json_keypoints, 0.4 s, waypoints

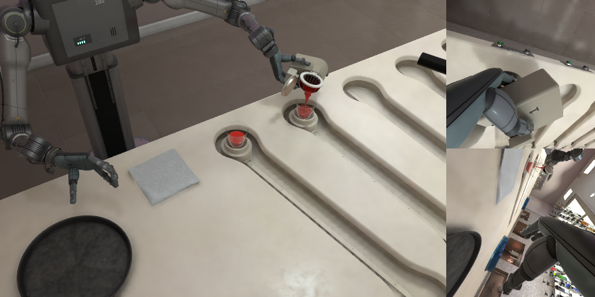R 746 -238 161, 98 0 -21, 0 100 0, 114, tips 18 -13 147, 25 124 148, 5 125 149, -15 125 145, -33 123 122. L 563 721 146, 61 76 -22, 10 20 97, 74, tips 18 -9 148, 25 -100 149, 5 -101 149, -14 -101 145, -33 -97 130. Camera 1661 -295 1251, -59 34 -73, 50 87 0
{"right": {"points": [628.7, -238.0, 186.6, 746.0, -305.3, 161.5, 746.2, -171.1, 161.4], "thumb": [17.8, -12.6, 147.0], "index": [25.1, 124.1, 148.4], "middle": [4.7, 124.7, 149.1], "ring": [-14.9, 125.2, 144.7], "little": [-33.4, 123.0, 122.4]}, "left": {"points": [489.9, 630.0, 172.0, 568.3, 730.5, 191.6, 558.6, 711.8, 99.8], "thumb": [17.9, -8.6, 148.1], "index": [25.0, -100.0, 149.3], "middle": [5.0, -101.2, 149.5], "ring": [-14.2, -101.3, 144.8], "little": [-33.0, -96.7, 129.8]}}

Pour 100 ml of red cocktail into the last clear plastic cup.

{"right": {"points": [628.5, -239.2, 186.9, 745.7, -306.4, 161.5, 745.9, -172.2, 161.5], "middle": [4.7, 124.6, 149.1], "ring": [-14.9, 125.1, 144.7], "little": [-33.4, 122.9, 122.4]}, "left": {"points": [489.9, 629.2, 173.8, 567.0, 728.7, 186.2, 559.1, 712.4, 108.3], "thumb": [18.2, -40.6, 144.0], "index": [24.4, -78.2, 146.5], "middle": [4.7, -89.2, 147.0], "ring": [-13.8, -94.7, 144.6], "little": [-32.7, -97.2, 129.7]}}
